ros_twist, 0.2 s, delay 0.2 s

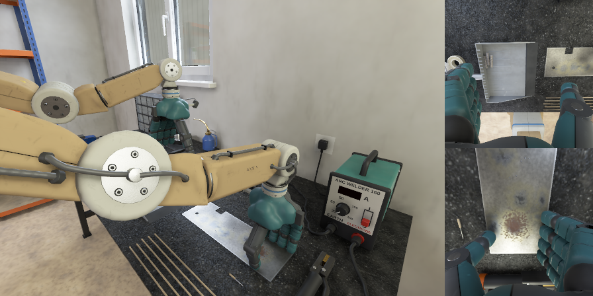R 677 -350 27, 2 1 -100, 100 0 2, 83, tips 0 -59 180, 43 50 184, 14 50 184, -14 50 184, -43 51 184. L 673 70 213, 0 0 -100, 0 -100 0, 156, tips 0 97 180, 43 -93 183, 14 -93 183, -14 -93 183, -43 -93 183. Camera 275 -569 474, 67 66 -34, 70 -71 1

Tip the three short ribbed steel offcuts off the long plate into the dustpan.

right_twist: {linear: {x: -0.001, y: -0.001, z: 0.015}, angular: {x: 0.00, y: 0.00, z: 0.00}}
right_gripper: {position: 0.106}
right_thumb: {thumb_x: 0.000, thumb_y: -0.175, thumb_z: 0.025}
right_index: {index_x: 0.000, index_y: 0.135, index_z: 0.015}
right_middle: {middle_x: 0.000, middle_y: 0.135, middle_z: 0.015}
right_ring: {ring_x: 0.000, ring_y: 0.135, ring_z: 0.015}
right_little: {little_x: 0.000, little_y: 0.135, little_z: 0.015}
left_twist: {linear: {x: 0.000, y: -0.002, z: 0.000}, angular: {x: 0.00, y: 0.00, z: 0.00}}
left_gripper: {position: 0.156}
left_thumb: {thumb_x: 0.000, thumb_y: 0.000, thumb_z: 0.000}
left_index: {index_x: 0.000, index_y: 0.000, index_z: 0.000}
left_middle: {middle_x: 0.000, middle_y: 0.000, middle_z: 0.000}
left_ring: {ring_x: 0.000, ring_y: 0.000, ring_z: 0.000}
left_little: {little_x: 0.000, little_y: 0.000, little_z: 0.000}
